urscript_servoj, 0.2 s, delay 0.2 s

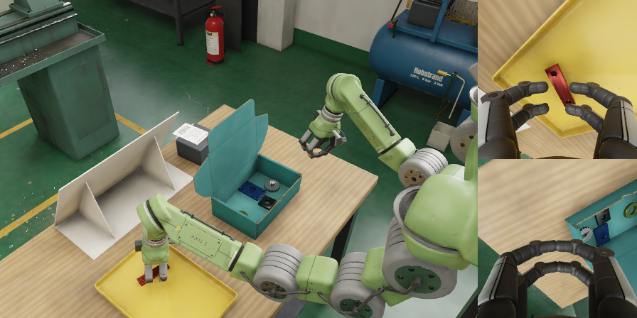R joints 9 -26 97 50 67 -144 -13, 500 -219 132, 18 14 -97, 39 90 20, 0, tips 19 -6 129, 18 4 130, -18 5 130, -18 -5 131. L joints 15 24 36 46 40 -118 -14, 647 349 32, 19 4 -98, -78 62 -12, 28, tips 18 24 129, 18 -20 128, -18 -20 128, -18 20 128. Torso joints 663. Base. Camera 67 713 1018, 46 -58 -67, -78 -62 0
servoj([0.1538, -0.4596, 1.6849, 0.8718, 1.1744, -2.5129, -0.2285]) # right
rq_move(255) # right
set_thumb([0.019, -0.006, 0.129]) # right
set_index([0.018, 0.004, 0.130]) # right
set_middle([-0.018, 0.005, 0.130]) # right
set_ring([-0.018, -0.005, 0.131]) # right
servoj([0.2672, 0.4264, 0.6316, 0.8099, 0.7052, -2.0585, -0.2363]) # left
rq_move(199) # left
set_thumb([0.018, 0.024, 0.129]) # left
set_index([0.018, -0.020, 0.128]) # left
set_middle([-0.018, -0.020, 0.128]) # left
set_ring([-0.018, 0.020, 0.128]) # left
set_torso([0.663])
set_base([0.000, 0.000, 0.0000])

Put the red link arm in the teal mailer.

servoj([0.1541, -0.4603, 1.6858, 0.8715, 1.1753, -2.5136, -0.2281]) # right
rq_move(254) # right
set_thumb([0.019, 0.008, 0.120]) # right
set_index([0.018, -0.018, 0.114]) # right
set_middle([-0.018, -0.018, 0.113]) # right
set_ring([-0.018, 0.018, 0.114]) # right
servoj([0.2551, 0.6519, 0.5684, 0.5009, 0.7269, -2.1233, 0.2449]) # left
rq_move(188) # left
set_thumb([0.018, 0.024, 0.131]) # left
set_index([0.018, -0.024, 0.131]) # left
set_middle([-0.018, -0.025, 0.131]) # left
set_ring([-0.018, 0.024, 0.130]) # left
set_base([0.000, 0.000, 0.0002])
